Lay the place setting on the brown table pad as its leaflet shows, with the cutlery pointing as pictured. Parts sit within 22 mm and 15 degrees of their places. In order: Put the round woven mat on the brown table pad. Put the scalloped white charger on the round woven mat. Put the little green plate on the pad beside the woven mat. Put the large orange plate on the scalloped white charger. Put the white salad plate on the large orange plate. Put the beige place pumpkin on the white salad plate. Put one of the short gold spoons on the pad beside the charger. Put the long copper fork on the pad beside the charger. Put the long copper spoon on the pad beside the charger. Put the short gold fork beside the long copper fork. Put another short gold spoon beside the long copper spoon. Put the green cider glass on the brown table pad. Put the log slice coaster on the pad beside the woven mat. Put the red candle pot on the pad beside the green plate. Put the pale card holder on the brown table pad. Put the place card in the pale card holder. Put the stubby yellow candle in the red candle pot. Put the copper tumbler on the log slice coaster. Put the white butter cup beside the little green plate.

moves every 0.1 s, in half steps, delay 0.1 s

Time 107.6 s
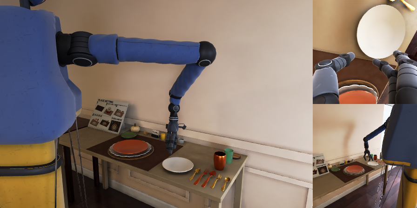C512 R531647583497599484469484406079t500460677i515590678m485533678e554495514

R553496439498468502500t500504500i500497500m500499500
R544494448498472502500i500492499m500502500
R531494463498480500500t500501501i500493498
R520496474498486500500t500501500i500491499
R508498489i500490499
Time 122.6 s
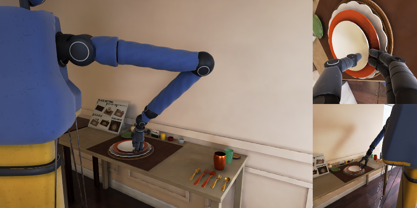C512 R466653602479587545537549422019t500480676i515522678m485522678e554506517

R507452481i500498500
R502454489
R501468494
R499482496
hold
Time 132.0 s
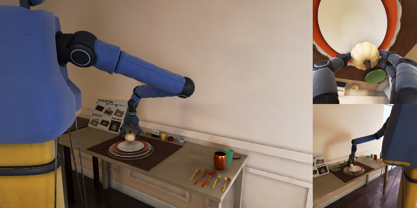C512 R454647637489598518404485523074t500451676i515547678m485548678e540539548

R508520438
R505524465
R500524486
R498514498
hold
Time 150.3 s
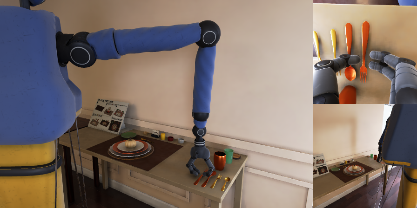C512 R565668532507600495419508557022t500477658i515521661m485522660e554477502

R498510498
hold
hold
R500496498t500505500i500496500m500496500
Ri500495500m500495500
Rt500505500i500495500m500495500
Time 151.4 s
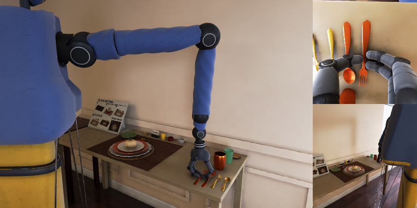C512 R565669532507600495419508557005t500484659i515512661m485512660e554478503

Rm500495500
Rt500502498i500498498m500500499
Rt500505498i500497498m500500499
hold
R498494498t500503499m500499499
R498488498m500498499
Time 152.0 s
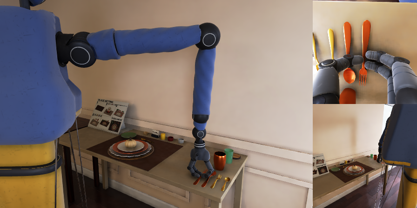C512 R565668532507600495419508557002t500486658i515511660m485510660e554477503

R498480500i500497499
R494472501
R477454510
R459440521t500502499m500498499
R432448533
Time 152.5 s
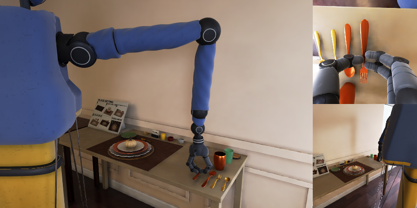C512 R560659535507600495418508557001t500486658i515510659m485510660e553470500

R412466546
R405478552
R403480552
R403478552500500502500
R405478550
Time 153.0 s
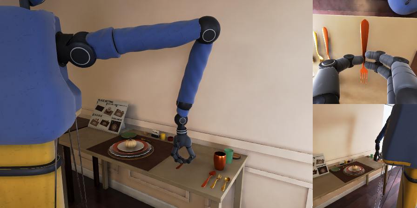C512 R536653549507600496419508558001t500486658i515510659m485510660e553472501

R405478552500502502500
R405480554
R407480553
R406482556
R406482558
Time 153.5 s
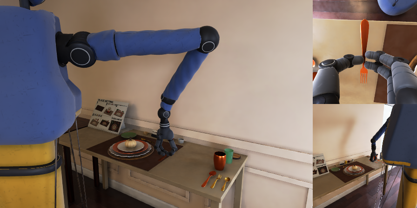C512 R512648564506600496419507558001t500486658i515510659m485510660e554484508

R406480558
R410480557
R408482559500502500500
R408482559
R410482559500500500500e485574569
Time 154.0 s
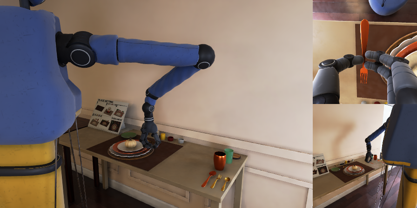C512 R488644581506600496420507559001t500486658i515510659m485509659e553504523

R410484561e480572578
R409484563500500500500
R408484561500500500500
R413484563
R418486560
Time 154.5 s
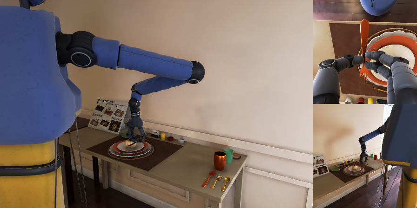C512 R465640598505600496420506559001t500486658i515510659m485509660e546524546

R424486555e458548582
R429488550500502500500t500502500m500497498e462520581
R437488547e464500581
R440488546e464492579
R433488551502500500500e459488584
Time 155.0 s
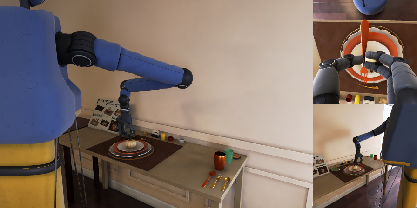C512 R447637613505600496420506560001t500486659i515510659m485509659e535530570

R423486561e448486593
R417486566e440488597
R418486568e438484593
R419488566e436466593
R420486567e432446596
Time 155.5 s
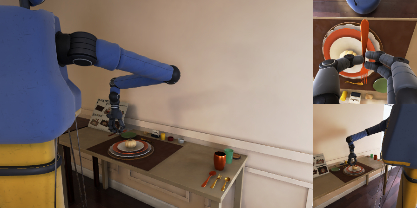C512 R426635631505600496420506560001t500486659i515510659m485509659e518525597

R420492567e426436595
R420500569500502502500e421430590
R431526560e420438580
R452560542e432478555
R475588520e457528525
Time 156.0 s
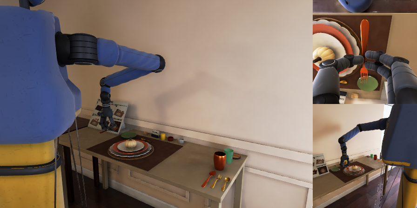C512 R408641648505600496421506561001t500486659i515510659m485509659e496510620

R491600506e478558503
R500596498
R499582496e496568486
R499564496
R499544494
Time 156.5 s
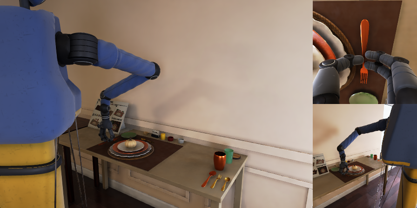C512 R407665650504600496421506561001t500486659i515510659m485509659e491525621

R497522496
R497508496
hold
hold
Ri500498499
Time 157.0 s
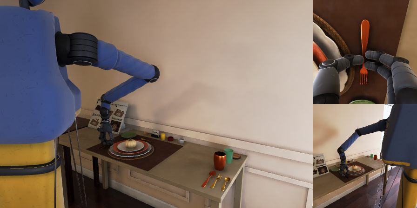C512 R407668650504600497421505561001t500486658i515510660m485510659e491527620

Rt500501500i500499500m500498499
R500500498t500499500i500501500m500501500
Rt500498500i500502500m500502500
Rt500497500i500503500m500503500
Rt500496500i500504500m500504500
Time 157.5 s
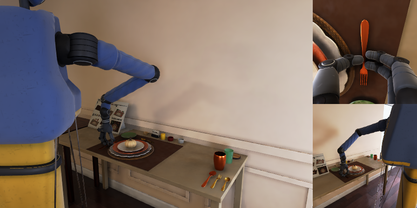C512 R407668650504600497421505561005t500484659i515512660m485511659e491527620

Rt500491500i500510500m500509500
Rt500491500m500509501
R498494498t500494500
R499476496t500495501
R499452496
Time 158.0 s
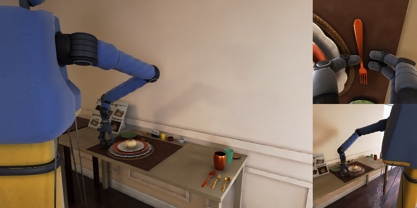C512 R407667649504600496421505561023t500475659i515521660m485521660e491527620

R500420498t500499500
R500398500t500501500e520442501
R500390498t500503500e517434503
R501392496
R521402482
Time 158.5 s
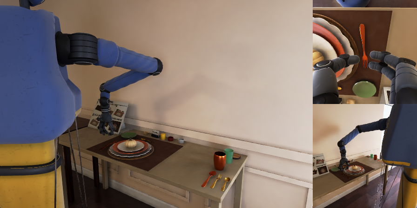C512 R407642649503600497421504561023t500476659i515522660m485521660e497512620

R545420466e552452467
R569456451e562442458
R583488438e566458447
R587506436498498498500e574488433
R589510435e577504423
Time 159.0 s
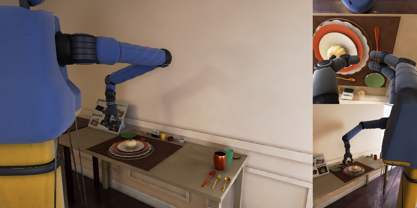C512 R426632636504600497420505560022t500477659i515522660m485521660e514502606

R587510436e572502420
R587512436e573500413
R585510438e569498410
R587510434500500498500e571506400
R587510436e568510392
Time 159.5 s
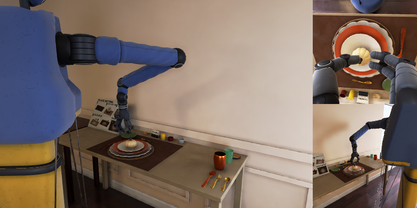C512 R449636619504600497420505560022t500477659i515522660m485521660e533502582

R585510436
R587510437500498498500
R587510436
R587510436
R587510436
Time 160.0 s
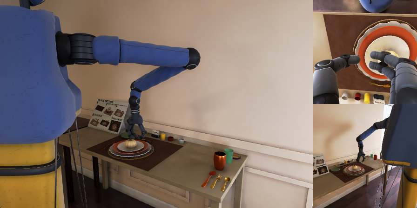C512 R473639601505600497420506559022t500477659i515522660m485521660e547502552

R585510438
R587510437500500498500
R587510437
R587510437
R587510436500498498500
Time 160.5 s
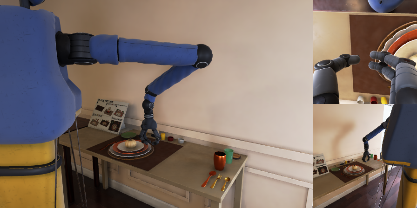C512 R497643584505600496419507559022t500477659i515522660m485521660e554498521

R585510438e507484392
R587510437
R585510438500500500500
R587510436
R587510436e492484410
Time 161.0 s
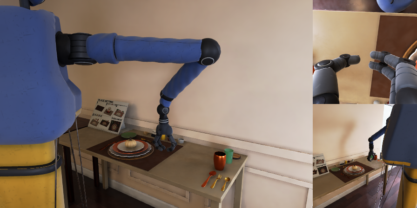C512 R520646567505600496419507558022t500477659i515522660m485521660e554493494

R589510437500500498500e491486418
R587510436e490488425
R585508438500498498500e488484435
R585510438e489486445
R587510437e488486447
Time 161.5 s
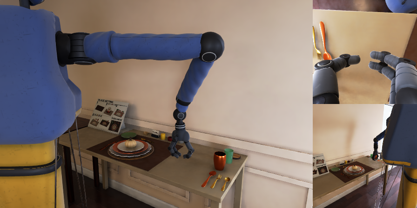C512 R544650549506600495418508557022t500477659i515522660m485521660e551489474

R587510437e489486457
R587510437e490490463
R585510438500500498500e491492469
R576508445e495498483
R567508451e496498486
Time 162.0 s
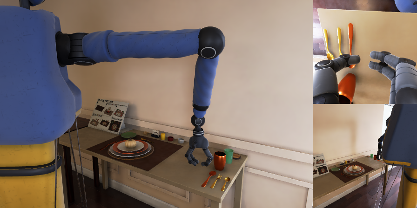C512 R566653532506600495418508557022t500477659i515522660m485521660e547486464

R549504466
R531502477500498498500
R513498490
R501498496500500498500
hold
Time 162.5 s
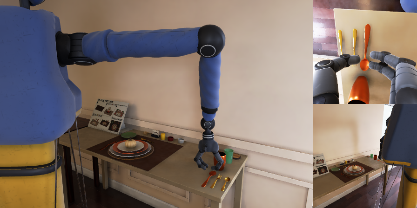C512 R574654526507600495418508556022t500477659i515522660m485521660e547485462

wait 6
R498496502
hold
hold
hold
R496512499500502500500
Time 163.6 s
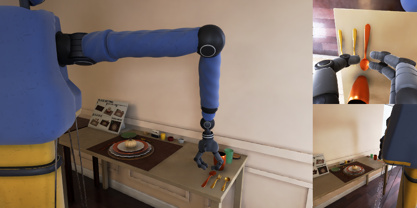C512 R574654527507600495418508556022t500477659i515522660m485521660e547485462

R494528499
R494536499
R496536501e512522535
R498536500e509522533
R498534500
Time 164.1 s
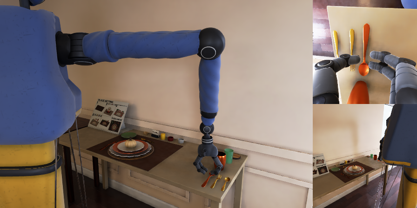C512 R574662527507600495418508557022t500477659i515522660m485521660e549489469

R496528499
R498518500e508502537
R498510498e507500531
R498502498
hold
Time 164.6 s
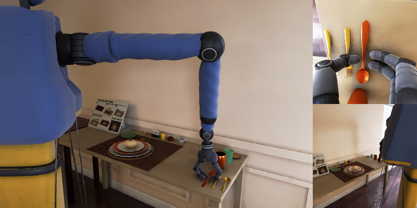C512 R574669526507600495418508557022t500477659i515522660m485521660e551490474

hold
R498498498t500504500i500495500m500496500e505504521
R498500498t500505500m500495500
R498500500i500495500m500495500
Rt500504500i500495500m500495500
